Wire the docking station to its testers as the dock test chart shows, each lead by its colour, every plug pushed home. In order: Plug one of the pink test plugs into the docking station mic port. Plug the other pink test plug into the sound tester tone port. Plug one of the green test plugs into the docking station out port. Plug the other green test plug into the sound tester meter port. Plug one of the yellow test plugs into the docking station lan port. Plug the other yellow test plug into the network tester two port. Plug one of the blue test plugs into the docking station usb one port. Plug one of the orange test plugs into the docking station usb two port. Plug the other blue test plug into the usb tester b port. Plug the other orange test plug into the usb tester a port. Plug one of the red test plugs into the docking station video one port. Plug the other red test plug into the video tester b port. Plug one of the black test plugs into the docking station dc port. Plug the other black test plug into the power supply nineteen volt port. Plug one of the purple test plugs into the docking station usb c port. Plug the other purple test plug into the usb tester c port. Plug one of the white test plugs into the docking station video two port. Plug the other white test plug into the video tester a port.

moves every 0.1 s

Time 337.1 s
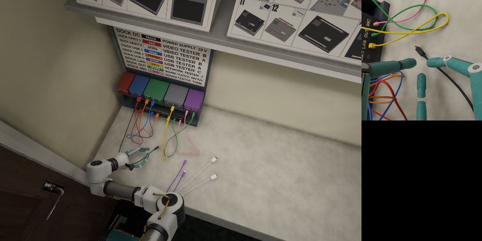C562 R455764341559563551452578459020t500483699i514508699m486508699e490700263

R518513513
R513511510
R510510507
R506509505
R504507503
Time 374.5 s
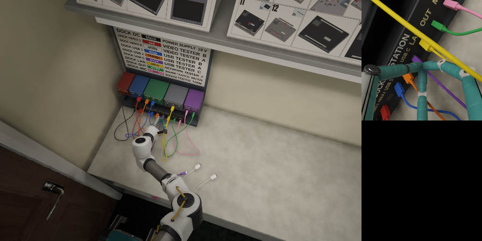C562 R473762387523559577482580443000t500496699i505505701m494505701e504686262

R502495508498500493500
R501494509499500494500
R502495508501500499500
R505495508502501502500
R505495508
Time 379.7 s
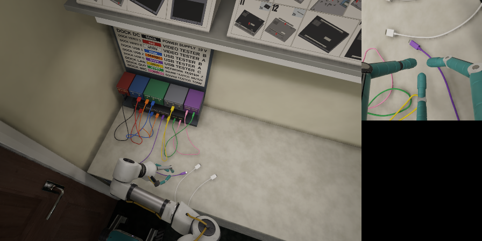C562 R486758311554583515420556478019t500484700i514508700m486508699e517694243

R508504501
R519510502500499499500
R529516504
R532518505500498500500
R529517505
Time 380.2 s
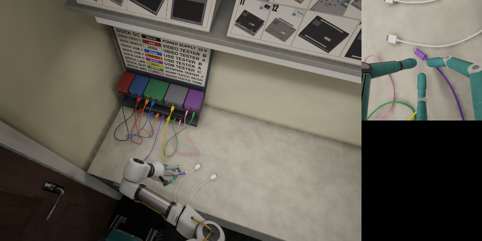C562 R496764312554583515420556477019t500484700i514508700m486508699e520693240

R524515504501498500500
R516513502
R510513501
R506511501
R504509500
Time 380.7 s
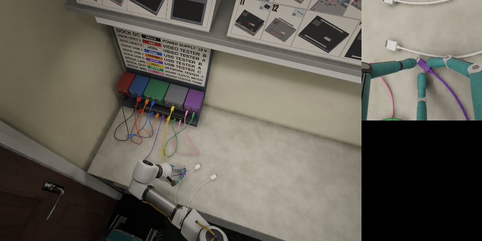C562 R502770314554583517421556476019t500484700i514508700m486508699e522693236

R502505500
R500502499i500501500
hold
Rm499501501
Ri500503501m499502501
Rt500503500i498501501m501500501
R500501499499503500500t500505500i496500501m503499501
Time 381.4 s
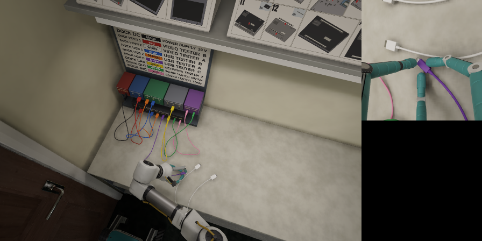C562 R503770314554583517421556476018t500484700i514507699m487507699e522693235

R501501499499505500500t500505500i496499501m504499501
R501501499500505500500t500504500i495499500m505499500
R500501499t500502499i496499499m504499499
Rt500504498i493498497m507498497
Rm507498497
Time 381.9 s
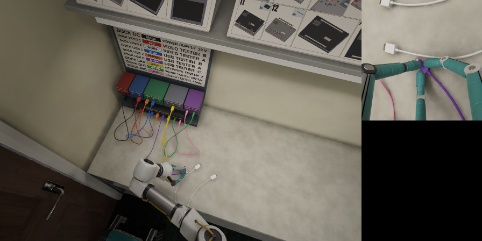C562 R503771313554583514420556480008t500492698i510504699m489504699e521694236

hold
hold
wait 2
R499496499
R499494499
R499491500
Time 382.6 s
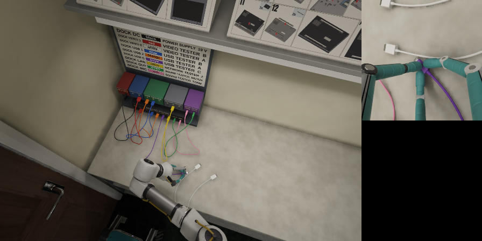C562 R503770313554583514420556480006t500494698i510504698m489503699e522694236

R499489500
R498486501
R498485500
R498488500
hold
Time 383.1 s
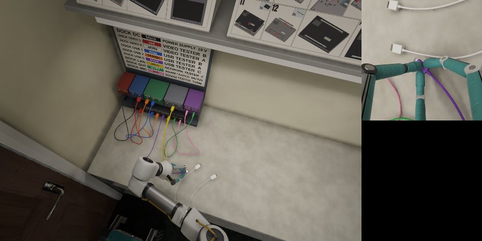C562 R503765313554583514420556480006t500494698i510504698m489503699e522692236

hold
hold
R511494504500496500500
R524490509499492501500
R535490512499489502500
R537494513499488502500
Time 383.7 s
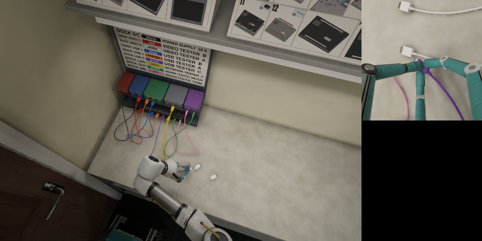C562 R510763316552583517421555474006t500494698i510504698m489503699e526688233

R532500511500489502500
R524504509500491501500
R516508505
R509509503500497500500
R504509500
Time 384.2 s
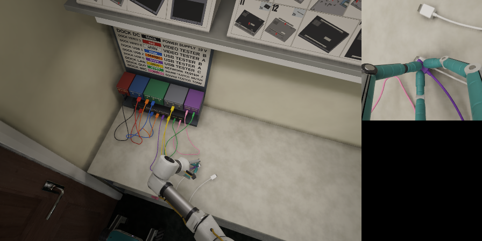C562 R520765320548585523423553464006t500494698i510504698m489503699e530685228

R501507499
R499504499
hold
hold
hold
R500499499
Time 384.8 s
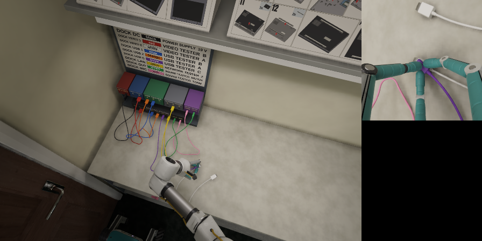C562 R521768321548585523423553464006t500494698i510504698m489503699e530686228

Rt500496501i498501499m503502499
R501499500t500488501i505505500m495506500
R499498499501500499500t500484502i509508501m491508501
R495497497503500494500t500488501i510507501m490507501e499501502
R491496495505500489500i506504501
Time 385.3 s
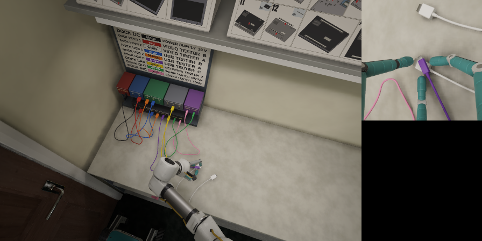C562 R521767320550583524424555465031t500478700i519511699m481511699e530686228

R491497496505500490500m498501500
R494498498503500494500
R497498499
hold
hold
R497500500501506497500t500503500i497498500m502499500
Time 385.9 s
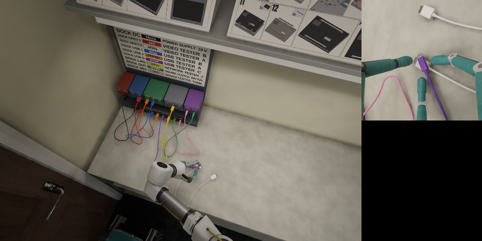C562 R519766320557578527430563467035t500476700i521512700m479512700e529688229

R495501501502512494500t500505500i495497500m504497500
R493502503502516491500t500505500m504497500
R492501504502517490500t500504500i496498500m504497500
R492501503502517490500t500504499i495497499m505498499
R492501503503517491500t500511496i486492495m514493495
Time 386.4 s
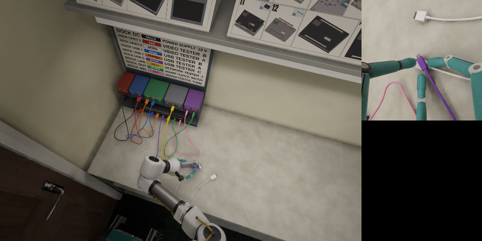C562 R518767320569571517432571482022t500483699i515509700m484509699e520694239

R493503503502515492500t500500501i500499500m501500500
R495505503502512493500t500497502i504502502
R497506501
R500506500501503498500
Ri501501500
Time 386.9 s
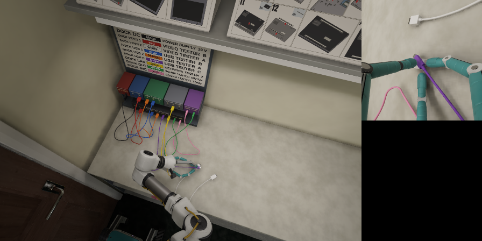C562 R517769321577563506437578496019t500484700i513507700m487508699e511699246

R500501499
hold
hold
Ri501502500
Rt500504499i498500500m502499500
R497498499t500506499i496499500m504498500
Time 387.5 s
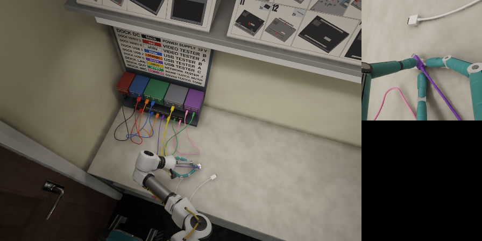C562 R517770320577563506437578496018t500484700i513507699m486508699e511699246

R496498499500500499500t500505500
Rt500504500i496498500m504498500
R497498500t500504500i496498500m503497500
Rt500505500m504497500
Rt500499500i496498500m504497500
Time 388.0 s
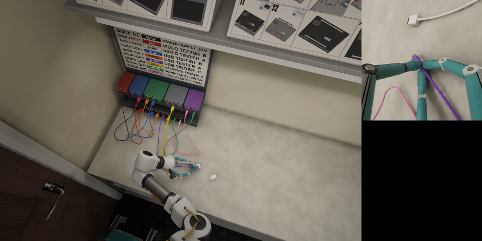C562 R516769320578562506438578496005t500492699i508504699m492505699e511700246

Ri496498500m504497500
Ri496498500m505497500
Ri495498500m506497499
R499498499i494498500m507497499
R500496499i493497499m508496498
